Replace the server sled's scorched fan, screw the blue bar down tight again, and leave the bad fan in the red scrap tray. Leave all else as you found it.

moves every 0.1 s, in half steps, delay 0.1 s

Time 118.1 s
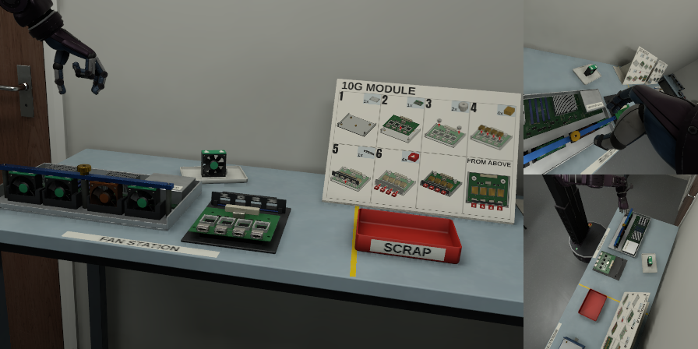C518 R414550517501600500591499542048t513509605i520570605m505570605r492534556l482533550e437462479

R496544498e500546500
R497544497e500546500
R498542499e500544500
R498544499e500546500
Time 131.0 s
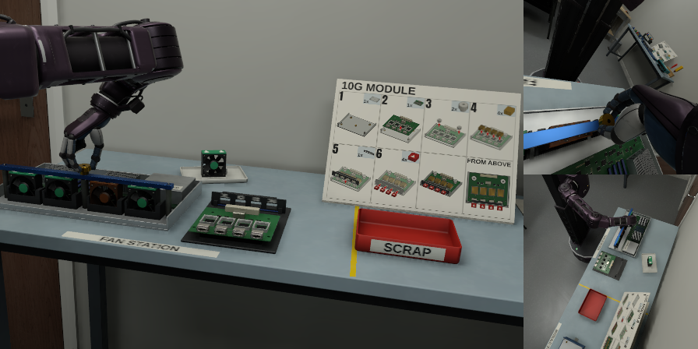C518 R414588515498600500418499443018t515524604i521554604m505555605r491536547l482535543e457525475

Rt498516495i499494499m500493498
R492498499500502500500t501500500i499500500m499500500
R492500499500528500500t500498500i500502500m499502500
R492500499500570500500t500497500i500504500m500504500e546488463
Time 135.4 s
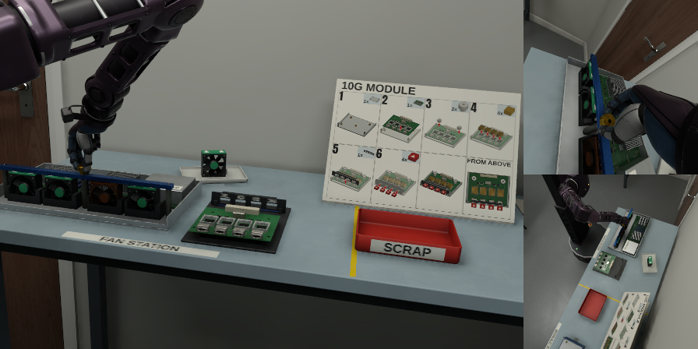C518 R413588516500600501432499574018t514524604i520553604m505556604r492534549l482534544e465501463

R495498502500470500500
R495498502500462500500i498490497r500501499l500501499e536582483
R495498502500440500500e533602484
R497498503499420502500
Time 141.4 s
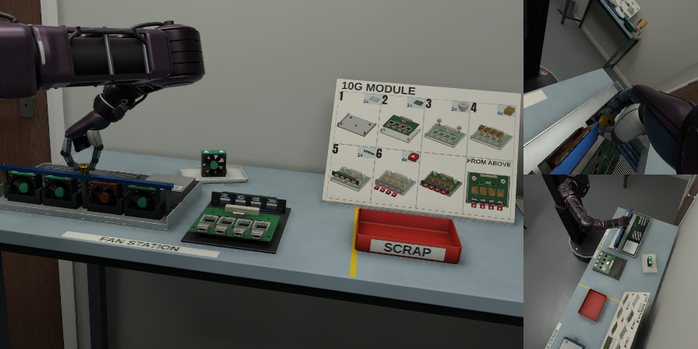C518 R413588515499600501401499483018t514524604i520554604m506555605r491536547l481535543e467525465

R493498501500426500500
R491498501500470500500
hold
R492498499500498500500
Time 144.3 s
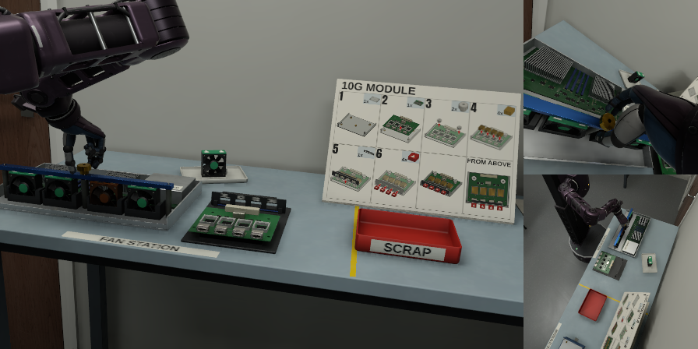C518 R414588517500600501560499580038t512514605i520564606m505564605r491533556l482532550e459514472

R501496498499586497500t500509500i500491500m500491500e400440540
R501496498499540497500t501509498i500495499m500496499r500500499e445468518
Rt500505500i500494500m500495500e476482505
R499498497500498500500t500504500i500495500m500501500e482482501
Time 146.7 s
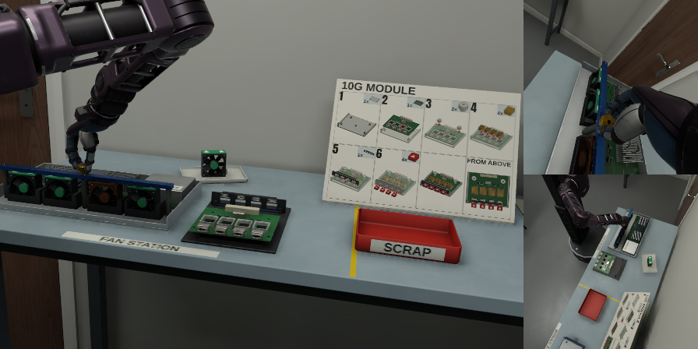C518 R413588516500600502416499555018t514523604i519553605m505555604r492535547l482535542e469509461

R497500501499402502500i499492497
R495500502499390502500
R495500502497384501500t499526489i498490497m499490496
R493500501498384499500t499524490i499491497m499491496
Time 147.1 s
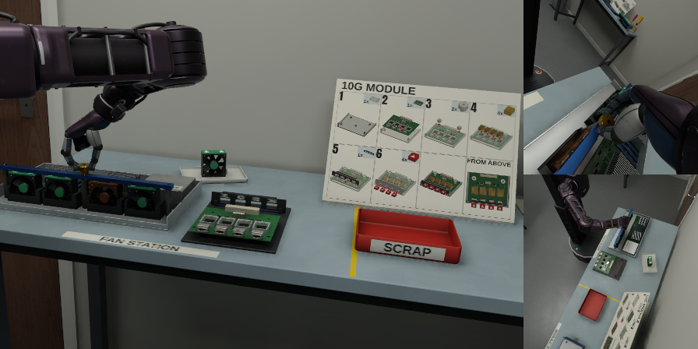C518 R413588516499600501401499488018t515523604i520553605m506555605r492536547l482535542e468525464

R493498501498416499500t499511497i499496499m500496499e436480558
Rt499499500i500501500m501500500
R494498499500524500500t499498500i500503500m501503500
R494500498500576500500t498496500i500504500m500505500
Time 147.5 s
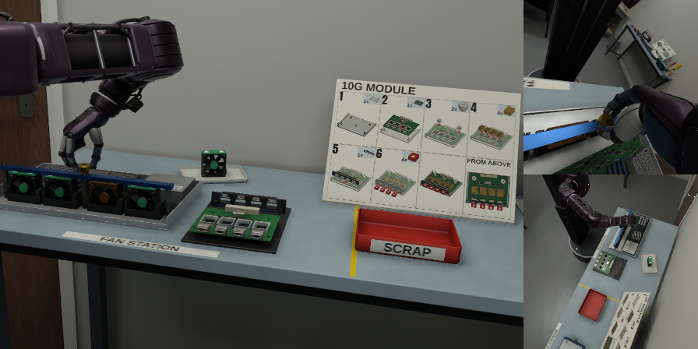C518 R413588516499600501416499446021t517521604i520555605m506555605r492536547l482535542e457524475

R499500497500608500500t497492500i500509500m500509501r500500501l500499501
R499500497500618500500t496493500r500498505l501498504
R497498497499612502500t497495500r500499503l500499503e541446450
R497498497499600502500t499499500r500497504l501498503
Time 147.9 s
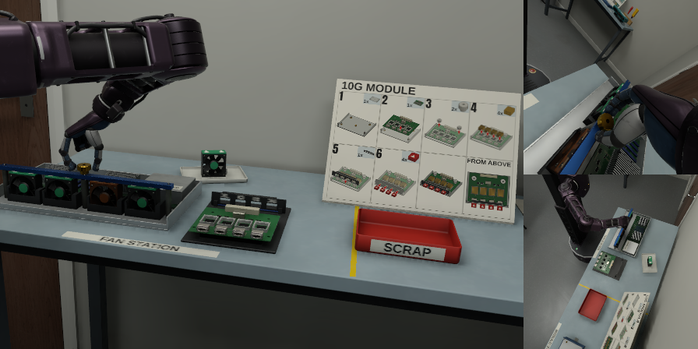C518 R413588517500600501401500515037t513513605i520563605m506563606r492535550l482534545e468522464

R496498498500588500500t500501500r500498503l500499504e484402497
R496498498502568501500
R498496499502548501500r500500502e467430512
R499498497499536502500m499500500e488474502
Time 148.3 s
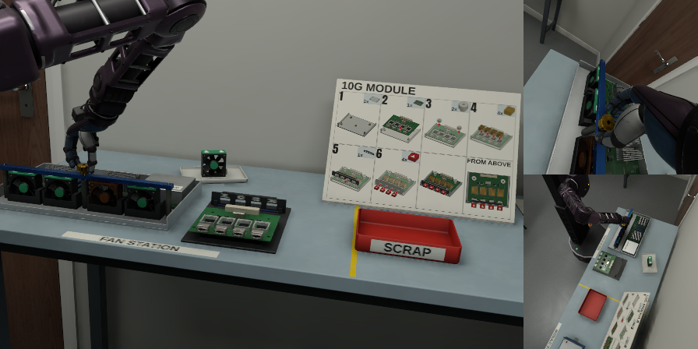C518 R413588517500600502424499565038t513514604i520564605m506564606r492533553l482533549e466504463

R497500497499532502500l500500501
R498500499499534502500r500501501
R497498501500534500500
R499500502501540498500
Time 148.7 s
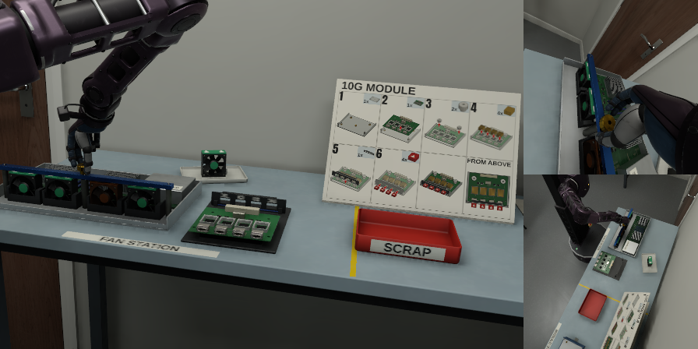C518 R413588517499600501441499581038t513514604i520564605m505564606r492533555l482533550e467503462

R498500499501566498500r500500501e524568489
R498500499500596500500
R500498500502616501500e482546532
R497498501502618501500e452514558
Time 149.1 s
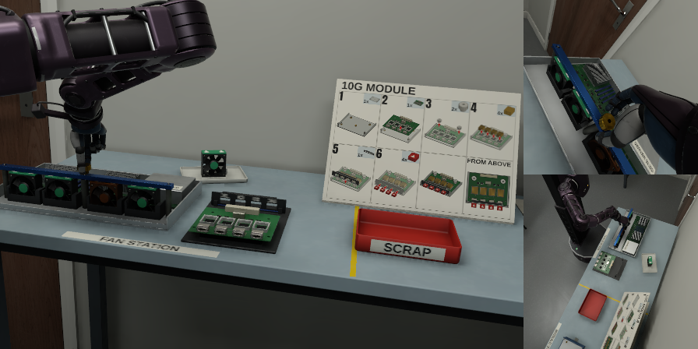C518 R414588517500600500489500599038t513514604i520564605m505564606r492534556l482533550e471516460

R496500500500618500500e422476576
R494500499499618497500e395440583
R496498498499620497500e371416578
R499498497499612497500t500506500i500494500m500493500e375426560
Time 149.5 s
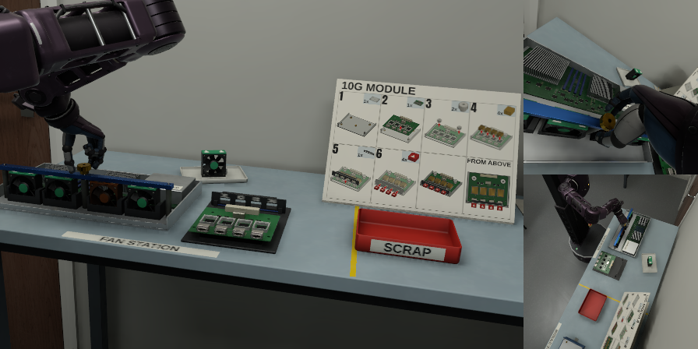C518 R414588517500600500565500576038t513514604i520564605m505564606r492534556l482533550e457513473

R501496498499574497500t500503500i500497500m500498499e412448532
R501496498499530497500t501512498i499495499m500494498r500500498l501500499
Rt500504500i500495500m500494500r499500500l501500500e479484504
R501500498498498499500t500503500i500496500m500496500e484482502
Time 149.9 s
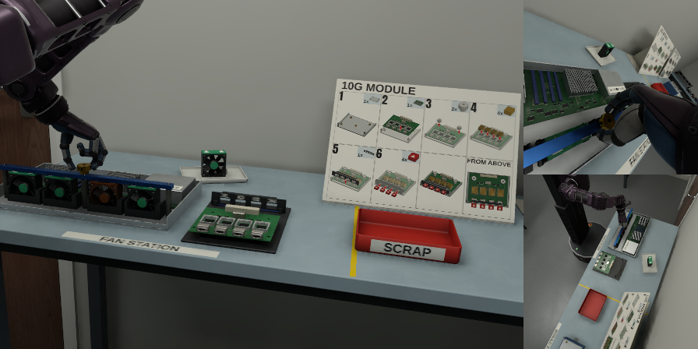C518 R415588517501600500590499543026t513521604i520559605m505559604r492534555l482533550e440502481

R498500499500496500500t499496501m500501501r500500501e485482500
R496500498500488500500i500496500e490484498
R496500498500452500500t500510497i499496499m500494498r500500499l500500499
R496498498500412500500t502522493i499491497m500488496r500500497l500500498e556492472
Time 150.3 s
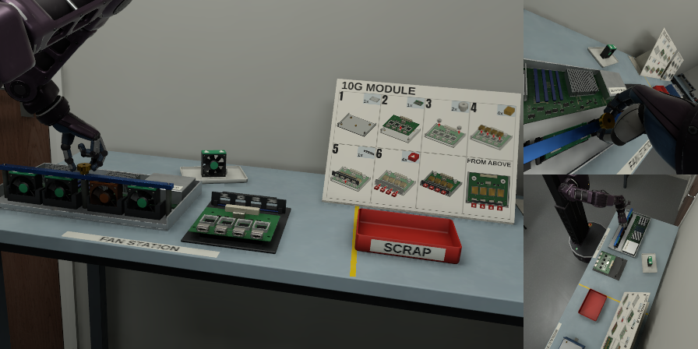C518 R415588517501600500587499549026t513519605i520556605m505559605r492534556l482533550e437499481

R497498497500388500500t503529489i498488496m500485494e603522453
R497498497500382500500t502526490i498488496l501500498e630552436
R499498497500384500500i498487496m499485494r500500498l501501498e629568422
R498498499502382501500m499485494r500500498e609568418
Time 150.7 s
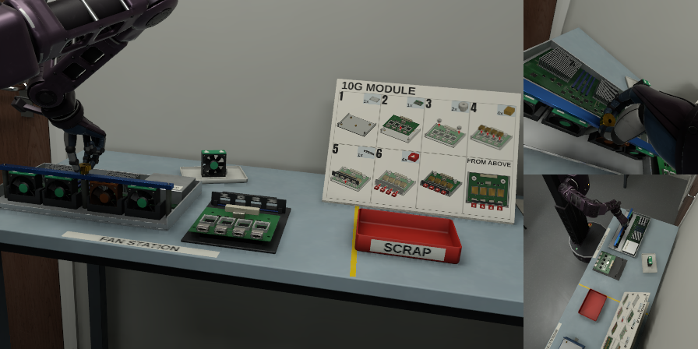C518 R414588517501600500529500596018t514524604i519554605m505556605r492533553l482533548e454502473

R498498499502384501500r500500498l500500498e576540430
R498500499502386501500r500500498l500500498
R497498501502416501500
R497498501502448501500r500500498l500500498
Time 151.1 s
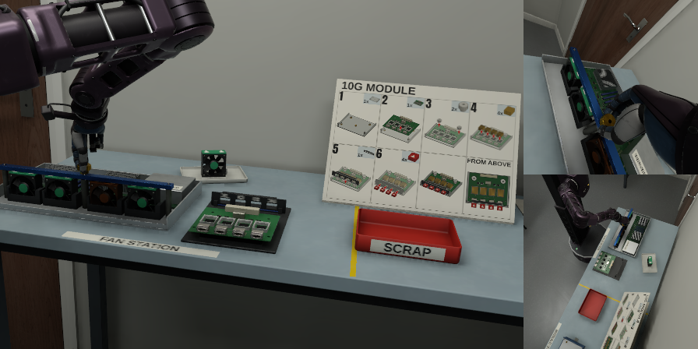C518 R413588517501600501453499588018t514524604i519554605m504555605r492533550l482533545e469509461

R497498501499466502500e475458513
R499498502500470500500t500526489i499489496r500501498l500501499e477470514
R498498504500470500500e493496506
R497498503500468500500
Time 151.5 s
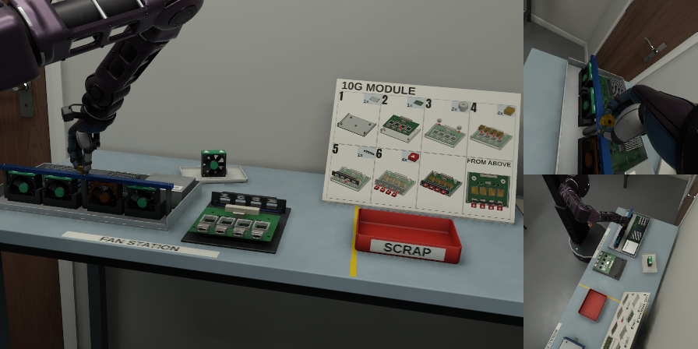C518 R413588517500600501432499573018t514524604i520553605m504555605r492534548l482534544e465501462

R497498503500468500500
R497498503500454500500e536586483
R497498503500434500500t499527489m500488495r500501499l500501499e527596488
R497498501499414502500
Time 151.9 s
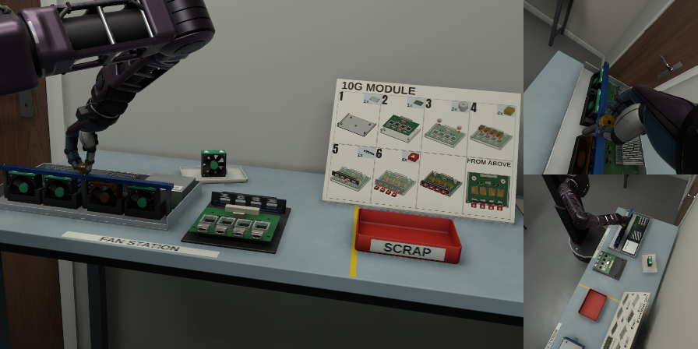C518 R413588516501600501414500551018t515523604i520553604m504554604r492534548l482534544e470511460

R497498501499400502500
R497498503499388502500e453538554
R495498502499384502500e433516569
R495498502500388500500
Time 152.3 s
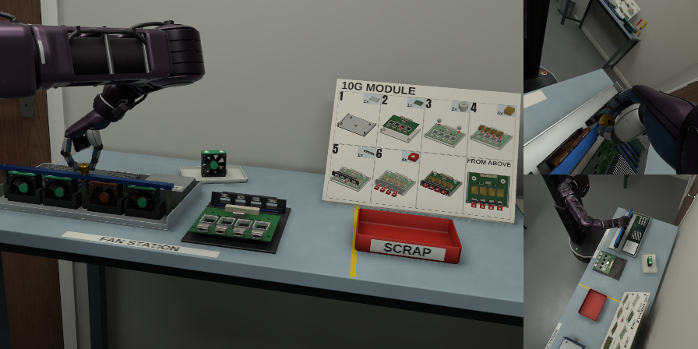C518 R413588515499600501402499482018t515523604i520553604m504554605r492535547l482535543e467525465

R493498501500426500500t497527489i498490497r499501500e447492549
hold
hold
R493498501498500499500
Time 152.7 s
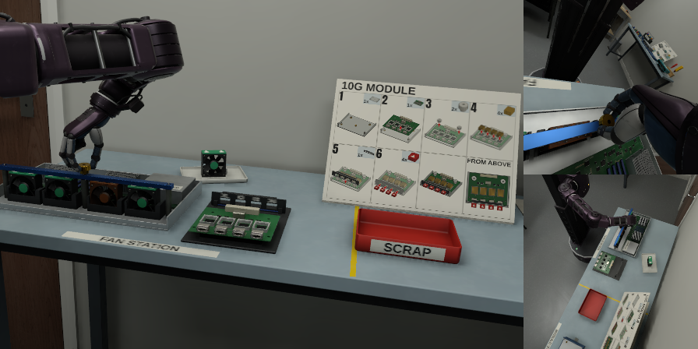C518 R414588515499600501418499443018t515523604i520553605m504554605r491536547l482535543e457524474

hold
hold
Rt498514496i499495499m500494498
R493498501500510500500t500501500i500499500m500499500
R493498501500548500500t500498500i500502500m500502500
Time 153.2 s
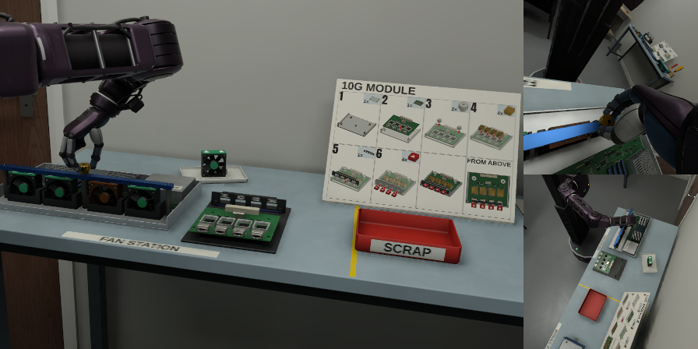C518 R414588515499600500418499443018t515523604i520553605m504554605r491536547l482535543e457524475

R493498501500590500500t500496500i500504500m500504500
R496500500500614500500t498493500i500510500m500510500r500500501l500500501e563476438
R499498497499616502500t498493500i500510500r500499504l501497503
R499498497499608502500t498495500i500507500m501506500r500499503l500499503e534448456
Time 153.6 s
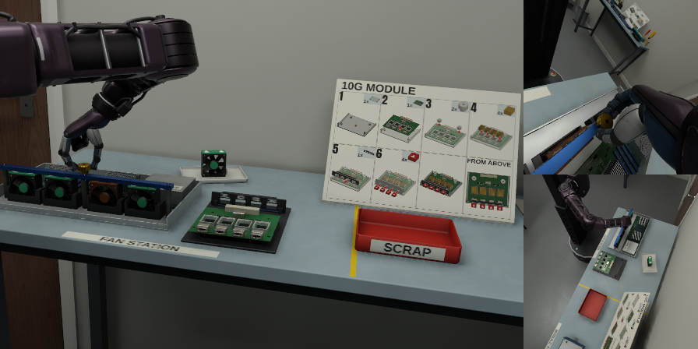C518 R413588516500600501400500491028t515517604i520558605m504559605r491536547l482535543e465522467

R496498498502598501500t499499500r500499505l501498505
R496498500502582501500r500500503
R496496498501560503500
R499498497499542502500r500500502e471440512
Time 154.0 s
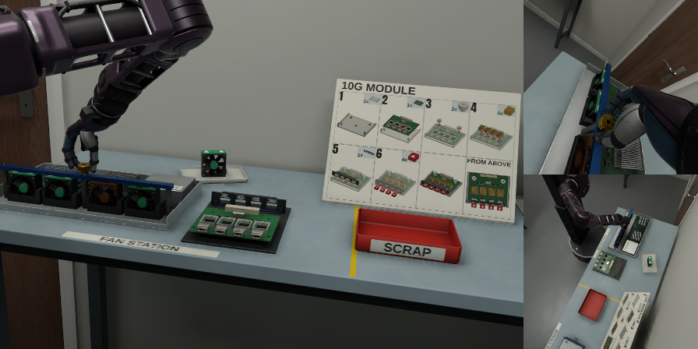C518 R413588517500600502417499556039t513513604i520565605m505565605r491535552l482533548e468508462

R497498497500534500500l500500501e490478502
R497500497500532500500l500500501
R498500499500534500500l500500501
R499498502500534500500r500499501
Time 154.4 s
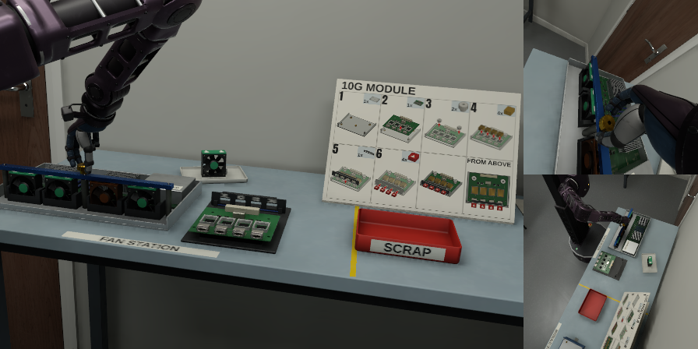C518 R413588517500600501435499576038t513514605i520565605m505565605r491535554l482532549e466502462

R497500501500546500500
R498500499500576500500e521568492
R500498500500604500500
R499496502503618499500e471536542
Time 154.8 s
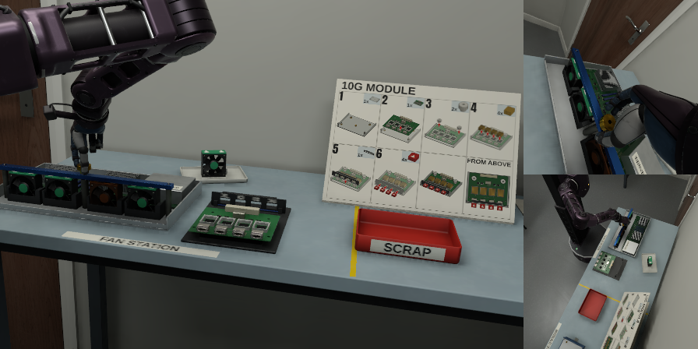C518 R413588517500600500465500594038t513514605i520565605m505565605r491534555l482532550e471513459

R496498500503618499500e441500566
R494500499500618500500e414466579
R496500498498618499500e387434582
R498500499499618497500e369414572
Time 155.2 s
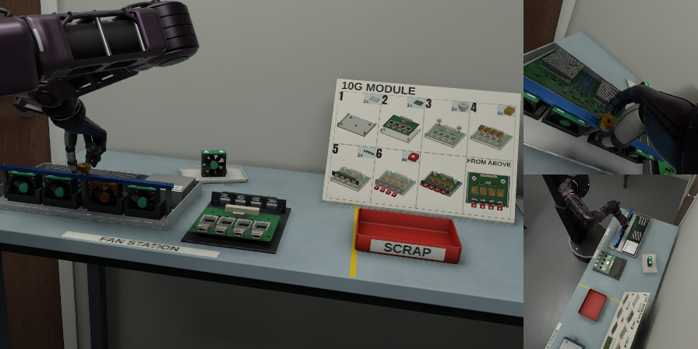C518 R414588517500600501545500589038t513514605i520565605m505565605r491534555l482532550e461515471

R500496500500602496500t500510500i500491500m500491500e382428552
R501496498499558497500t500503500i500499500m500499500e429458524
Rt500512498i499495499m500495499r500500499l500501499
R502498496498500499500t499504500i500495500m500495500r501500500l501500500e484484502
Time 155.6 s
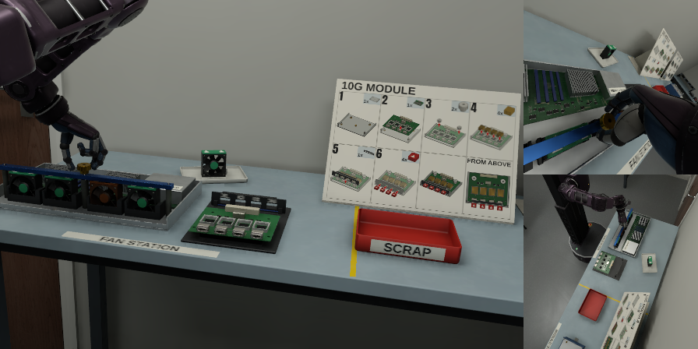C518 R414588517501600501590499543028t513519605i520560605m505560605r491534555l482532550e440503481

Ri500496500m500496500l500500501e485480500
R498498499501496498500t499497501i500497501m500496501r500500501
R496500498501480498500t500502500i500499500m500499500e495484496
R498500499500438500500t501513496i499494498m500493497r499500499l500500499
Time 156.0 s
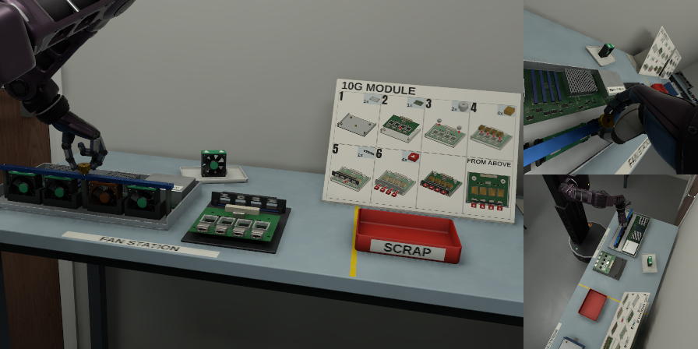C518 R415588517501600500590499544023t513521605i520557605m505558605r492534555l482533550e438500481

R496500498500402500500t502522493i499490497m499490496r500500497l501500498e569498466
R497498497500386500500t501522492m499490496e614530446
R497498497500382500500t501523491i499490497m499488495l501501498e632560430
R498498499500382500500t501525490i498488496m500487494r500500498l501500498e623570420
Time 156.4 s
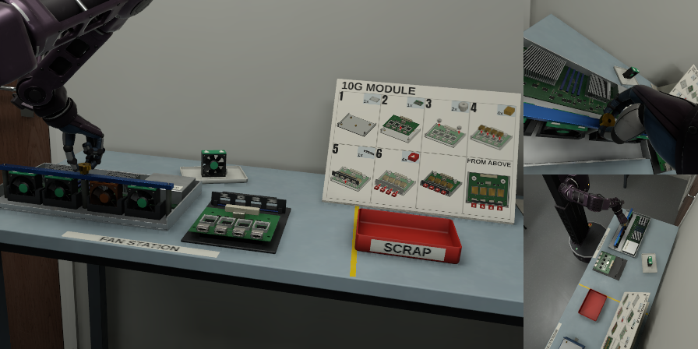C518 R414588517501600500551499586019t514524604i520555605m505556605r492534553l482533549e450500475

R498498499500382500500t501526489m500486494r500500498e602562419
R498500499500382500500r500500498l500500498
R497500501501394503500r500500498l500500498
R497498501501424503500
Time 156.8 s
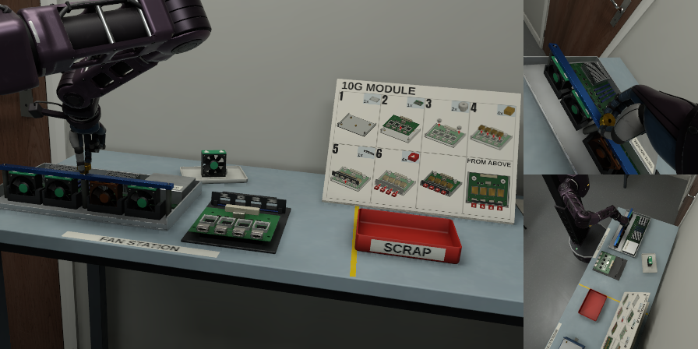C518 R413588517501600500472500596018t514525604i520555605m504556605r492534551l483533547e469510461

R497498503501454503500r500500498l500500498e476456511
R497498503500466500500e477468512
R497498503500468500500e488486508
R497500503502470501500r500501499l500501499
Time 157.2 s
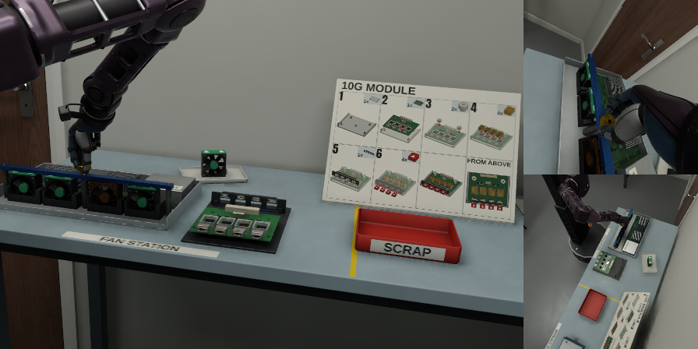C518 R413588516500600501435499576018t513524604i519554604m504555605r492533549l482533544e465501462

R497500503502470501500
R495498502500464500500
R495500502498444499500e530592487
R497500503500424500500t499527489m501489496r499501499l500501499
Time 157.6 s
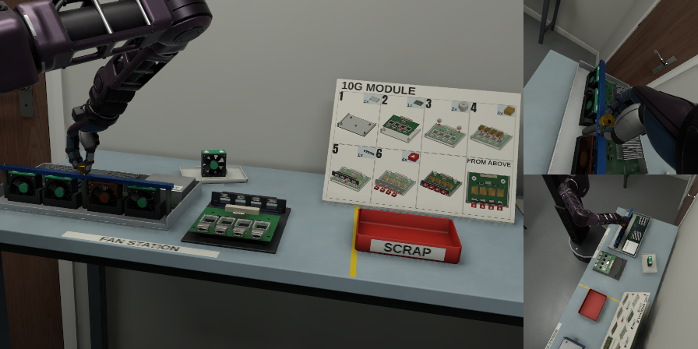C518 R413588516500600502420499560018t514523604i519554604m504555604r492534548l482534544e469509461

R497498501499406502500
R495498502499394502500
R495498502499406502500t499516495i499495498m499493497
R493498501499446502500t500502500i500499500m499499500r501500500l500499500
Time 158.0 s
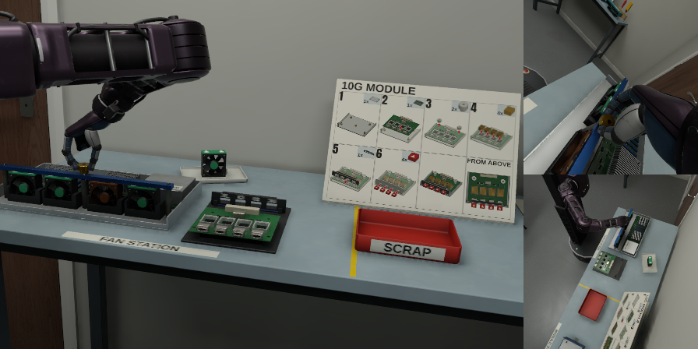C518 R413588516500600501400500503018t514523604i520553604m506555605r491535547l482535543e468524464

R493498501499504502500t500498500i500502500m499502500
R495498502500562500500t499496500i500504500m500504500e530482469
R498500499498596499500t498492499i500510500m500509500r500500501l500500501
R497500497500598500500t498492499i500511500r500498503l501499502
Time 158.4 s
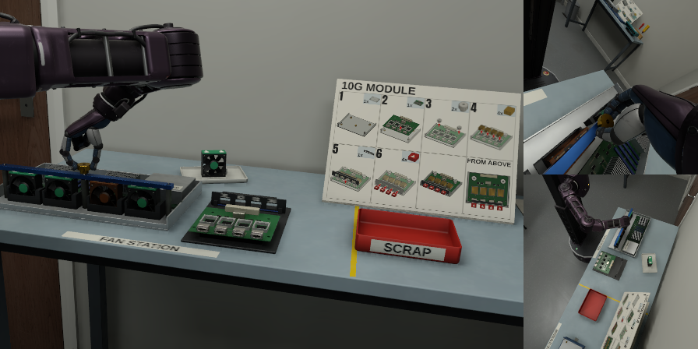C518 R413588516499600501400500497024t515519605i520556604m505556605r492535547l481534543e467525465

R497498497500588500500t498495500i500506501r499499505l501499505e515446476
R496496500501578503500t499499500
R496496498501568503500r500500502e495446496
R495498496499560502500r500500502e503484493
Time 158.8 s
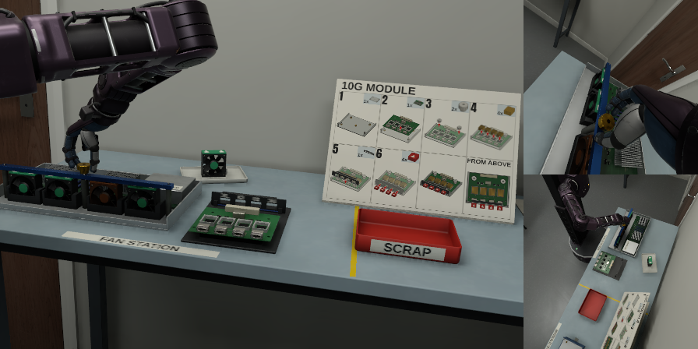C518 R413588517501600501418500557039t513513604i520565605m505564605r492534552l482533547e471514459

R497500497499558502500l500500501e511524489
R498500499500570500500r500500502l500500501e516558487
R501498503501592498500m501501500r500500502l500500501
R500498504503610499500l500500502
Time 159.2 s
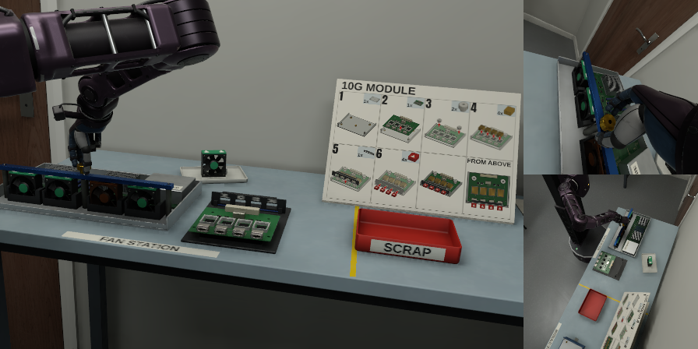C518 R413588516500600500450500587038t513513604i520564605m505564605r492534554l482533548e473516457

R498498504502620501500e458524552
R496498500502622501500e436488573
R494500499500622500500e405438590
R496500500499620497500e376400591
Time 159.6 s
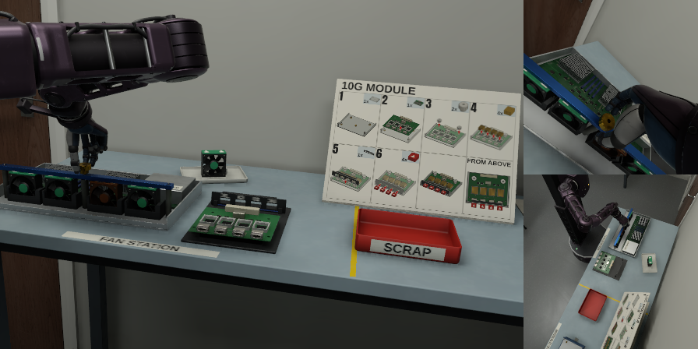C518 R414588517500600501527500596039t513513604i520564605m506565605r492534555l482533550e467521466

R502498501498620495500e359394577
R503494499500598496500t500510500i500489500m500490500e381422549
R501494498501554498500t500512500m500489500e430456522
Rt500504500i500497500m500496500
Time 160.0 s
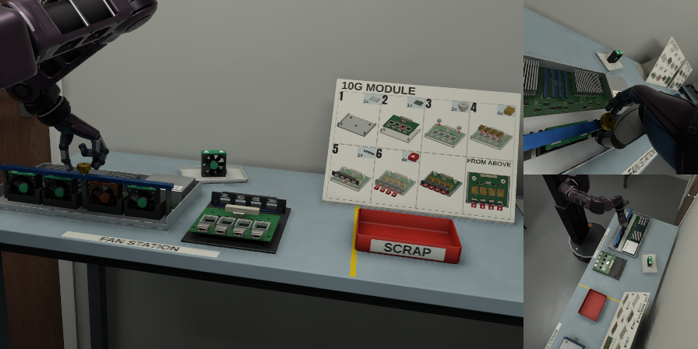C518 R414588517501600500587499550035t513515604i520563606m506563605r492534555l482533550e443504480

R501498498498500499500t500507498i499498498m499497498r500500499l500500499e484484502
R499498497t501516494i499493497m499493496r500500497l501500498e484484502
Rt502521493i499490497m499491496e484484502
R498498499501476498500t501515495i499493498m500495498l501500498
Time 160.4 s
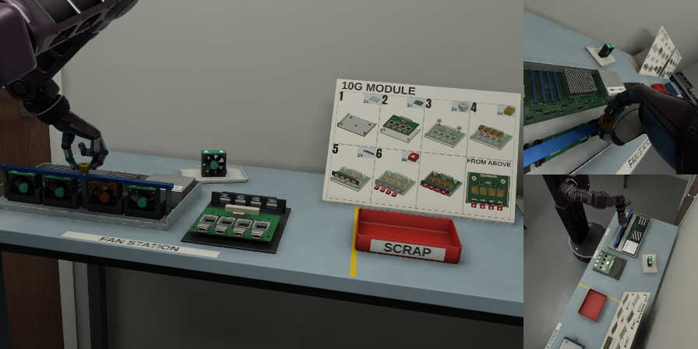C518 R415588517501600500590499544022t513523604i520557605m505557604r492534554l482533549e438500481

R498498499500434500500t501516495i499490497m500492498r500500498l500500498e528480479
R498498499500398500500i499490498r500500498e575500462
R496498498500384500500t502519495i499489498m500492498r500500498l500500498e614536446
R496498498500382500500t503522493i498488497m500490497r500500498e635562429
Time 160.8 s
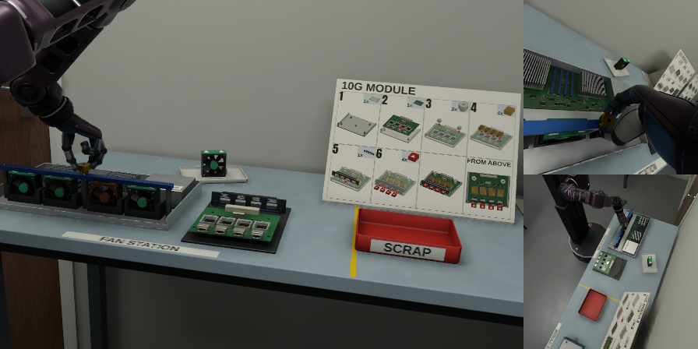C518 R415588517501600500567499574020t513523603i520556604m505556604r492534551l482533547e444498478

R496500498500382500500t503524491i498487496m500489496r500500498l501501498e624570418
R496500498500382500500t504526489i498486495m500488495r500500498e594560423
R494500498500380500500r500501498l500501498e557520442
R494500499500396500500
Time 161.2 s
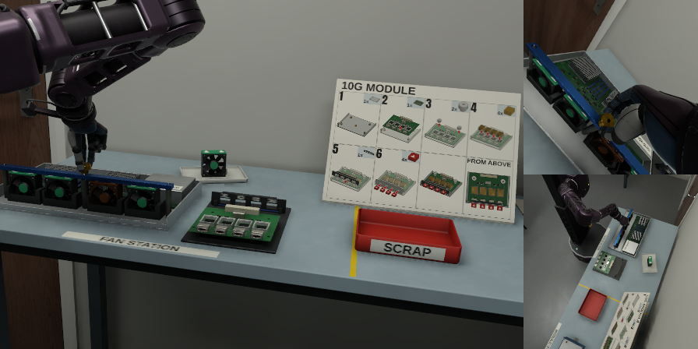C518 R414587517501600500490500600020t512524604i520556605m505556604r492534549l483534545e467510463

R494500499501428503500
R494498499501454503500
R494498498500466500500m500490496r499501499l500501499e475462513
R496498500501468498500e488488508
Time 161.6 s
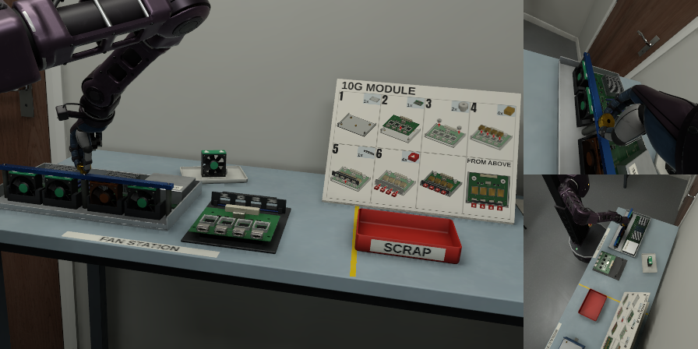C518 R413588517499600501439499579019t512523604i520555605m505555604r492534548l482534544e466503462

R494500499501468498500
R494500499500468500500
R494500499500460500500
R494500499498440499500e529600488
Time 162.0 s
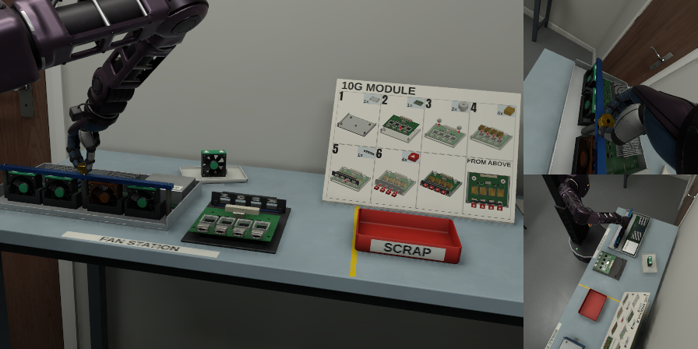C518 R413588517500600502423499564020t513523604i519555605m505555604r491535547l482535543e468506461

R494500498498420499500
R494500498497402501500
R493500497499390502500
R493500497499412502500e458526547
